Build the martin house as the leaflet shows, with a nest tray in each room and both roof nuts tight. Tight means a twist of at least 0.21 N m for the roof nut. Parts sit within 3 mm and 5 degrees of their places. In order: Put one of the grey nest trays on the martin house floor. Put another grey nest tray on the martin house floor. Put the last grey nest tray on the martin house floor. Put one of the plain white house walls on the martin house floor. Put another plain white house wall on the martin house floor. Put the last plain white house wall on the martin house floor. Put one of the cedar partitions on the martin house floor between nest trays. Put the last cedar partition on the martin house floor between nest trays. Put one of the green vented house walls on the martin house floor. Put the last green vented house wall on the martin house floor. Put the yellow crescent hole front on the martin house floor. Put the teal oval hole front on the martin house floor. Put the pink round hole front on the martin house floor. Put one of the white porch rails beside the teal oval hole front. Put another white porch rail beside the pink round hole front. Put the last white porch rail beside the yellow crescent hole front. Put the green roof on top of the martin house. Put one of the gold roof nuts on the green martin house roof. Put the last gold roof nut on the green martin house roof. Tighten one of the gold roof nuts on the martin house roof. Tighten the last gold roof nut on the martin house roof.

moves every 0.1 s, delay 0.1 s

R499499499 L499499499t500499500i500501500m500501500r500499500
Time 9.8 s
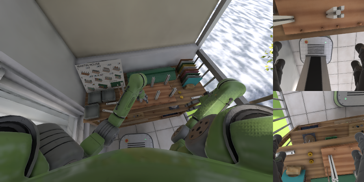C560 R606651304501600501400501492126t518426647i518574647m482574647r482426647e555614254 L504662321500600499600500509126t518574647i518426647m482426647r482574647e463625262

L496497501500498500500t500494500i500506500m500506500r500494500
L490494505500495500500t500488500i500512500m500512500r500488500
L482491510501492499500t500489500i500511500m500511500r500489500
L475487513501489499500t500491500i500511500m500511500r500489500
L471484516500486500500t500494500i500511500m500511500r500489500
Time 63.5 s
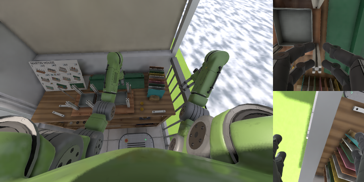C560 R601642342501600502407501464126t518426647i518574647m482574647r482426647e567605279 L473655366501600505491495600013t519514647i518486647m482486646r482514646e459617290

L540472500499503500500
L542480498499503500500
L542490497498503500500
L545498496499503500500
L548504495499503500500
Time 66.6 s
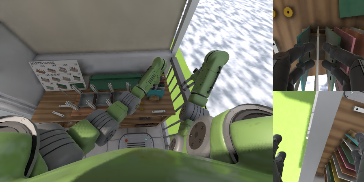C560 R601642342501600502407501464126t518426647i518574647m482574647r482426647e566605279 L537667359500600501507499600012t519514647i518486647m482486646r482514646e490609295

hold
Lt500496500i500503500m500502500r500499501
Lt500494500i500505500m500505500r500496501
Lt500494500i500505500r500496500
Lt500494500i500505500m500504500r500494500
Lt500495500i500505500m500504500r500494500
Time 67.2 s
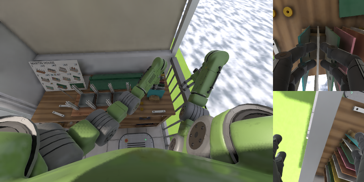C560 R601642342501600502407501464126t518426647i518574647m482574647r482426647e566605279 L538667359501600501507499600002t519509647i518490647m482490646r482510647e490610296

Lt500499499i500501500m500505500r500495500
L498500498t500493497i500509496m500508497r500493497
L498496498t500484492i500522488m500520489r500481489
L499489499t500476486i500533479m500531480r500469479
L499481499t500476485i500535477m500532478r500468478
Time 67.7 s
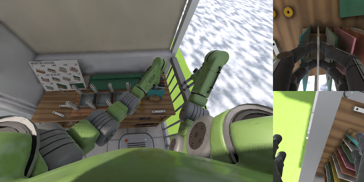C560 R601642342501600502407501464126t518426647i518574647m482574647r482426647e566605279 L537666359500600501507499600000t519506647i518492647m482492646r482507646e490609295

L499476498m500532479
L499477497
L499481498
L499489498
hold
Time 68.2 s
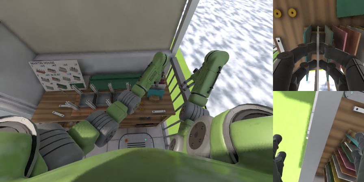C560 R601642342501600502407501464126t518426647i518574647m482574647r482426647e566605279 L537656359501600501507499600000t519505646i518492646m482493646r482506646e491606296

L499499499
hold
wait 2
L498499498
hold
L498499499
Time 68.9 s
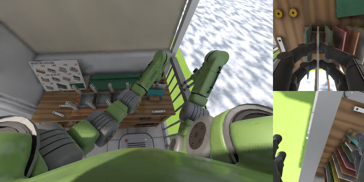C560 R601642342501600502407501464126t518426647i518574647m482574647r482426647e566605279 L537656359500600501507499600000t519505646i518492646m482493646r482506646e491606296

hold
hold
hold
L496493499500501500500
L491489500
L481488503500503500500
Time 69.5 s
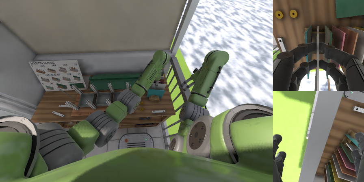C560 R600642342501600502407501464126t518426647i518574647m482574647r482426647e566605279 L536654359500600501508499600000t519505646i518492646m482493646r482506646e490606296

L470489506499505500500
L459488510499506500500
L452487513499507501500
L449488515499507501500
L449489516499506501500
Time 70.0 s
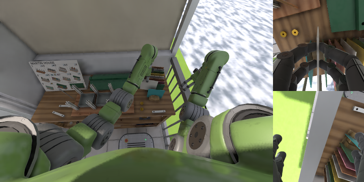C560 R601642342501600502407501464126t518426647i518574647m482574647r482426647e566605279 L514647365500600500519500598000t519505646i518492646m482493646r482506646e479604298

L450490518499505501500
L451490519499503500500
L452489518499501500500
L452487516
L450487514499499501500
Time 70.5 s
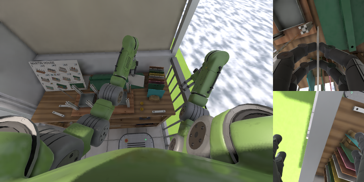C560 R601642342501600502407501464126t518426647i518574647m482574647r482426647e566605279 L491643374500600498524502597000t519505646i518492646m482493646r482506646e469600302

L448487512499498501500
L447488510500496501500
L446489508500495500500
L446489503500495500500
L447489499500495501500
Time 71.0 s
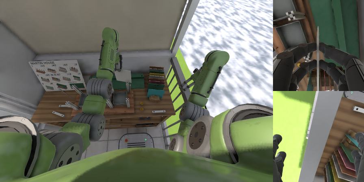C560 R601642342501600502407501464126t518426647i518574647m482574647r482426647e567605279 L459636381500600497517503599000t519505646i518492646m482493646r482506646e454593307

L448488496500495501500
L448486496500495500500
L449487496500495500500
L449487495500496501500t500478487
L449485491501496501500
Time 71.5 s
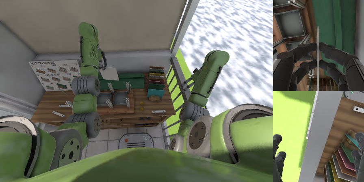C560 R601642342501600502407501464126t518426647i518574647m482574647r482426647e567605279 L434630379500600496509504600000t519505646i518492646m482493646r482506646e444588307

L448483487501496501500
L447485484501496500500
L448487483501496500500
L449489481501496500500
L450491480501496500500
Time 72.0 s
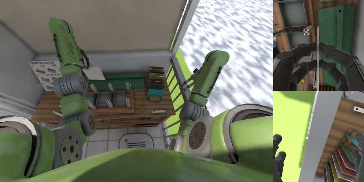C560 R601642342501600502407501464126t518426647i518574647m482574647r482426647e567605279 L403622372500600499500501600000t519505646i518492646m482493646r482506646e428582302

L452495479501496501500
L456499478501496501500
Re500501501 L463505479501497500500e484497488
L470510482501497500500
L480512486
